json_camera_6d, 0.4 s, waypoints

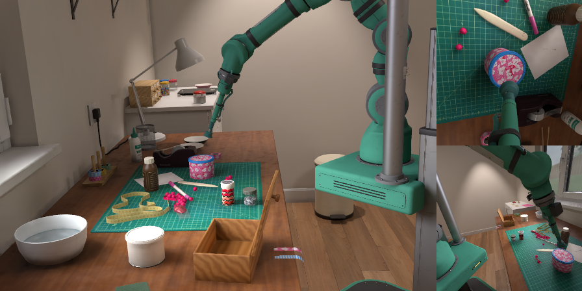R -35 -32 1721, -32 89 33, -94 -25 -23, 40. Camera 535, -5 -97 -25
{"arm": {"position": [-0.035, -0.032, 1.721], "rotation": [0.126, 0.385, -0.914, -0.940, -0.249, -0.234], "gripper": 0.040}}

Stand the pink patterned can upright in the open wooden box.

{"arm": {"position": [-0.038, -0.028, 1.729], "rotation": [0.116, 0.391, -0.913, -0.942, -0.247, -0.226], "gripper": 0.040}}
